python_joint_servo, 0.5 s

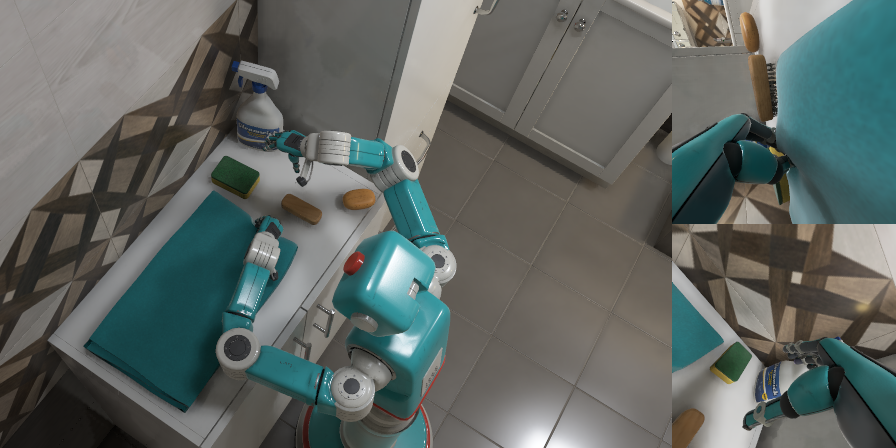R joints 107 42 -49 96 61 -102 41, 430 -161 212, 21 1 -98, 98 -1 21, 63, tips 10 -8 81, 14 69 82, 3 70 83, -8 70 80, -19 69 68. L joints 95 19 -87 93 71 -41 -33, 421 -83 19, 60 -13 -79, 18 98 -2, 0, tips 6 -25 81, 14 -33 83, 3 -36 85, -8 -28 81, -18 -30 72. Torso joints 201. Camera 2 519 1513, 18 -42 -89, -84 -54 9
right.servo_j([1.870, 0.733, -0.862, 1.683, 1.064, -1.772, 0.715])
right.gripper.move(0.063)
right.move_thumb(0.010, -0.008, 0.081)
right.move_index(0.014, 0.069, 0.082)
right.move_middle(0.003, 0.070, 0.083)
right.move_ring(-0.008, 0.070, 0.080)
right.move_little(-0.019, 0.069, 0.068)
left.servo_j([1.655, 0.335, -1.526, 1.622, 1.238, -0.710, -0.582])
left.gripper.move(0.000)
left.move_thumb(0.006, -0.025, 0.081)
left.move_index(0.014, -0.033, 0.083)
left.move_middle(0.003, -0.036, 0.085)
left.move_ring(-0.008, -0.028, 0.081)
left.move_little(-0.018, -0.030, 0.072)
torso.move(0.201)

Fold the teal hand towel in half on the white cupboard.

right.servo_j([1.870, 0.734, -0.861, 1.685, 1.065, -1.773, 0.716])
left.servo_j([1.569, 0.564, -1.338, 1.687, 1.704, -0.640, -1.110])
left.move_thumb(0.018, -0.062, 0.048)
left.move_index(0.011, -0.009, 0.066)
left.move_middle(0.004, -0.019, 0.074)
left.move_little(-0.018, -0.031, 0.072)
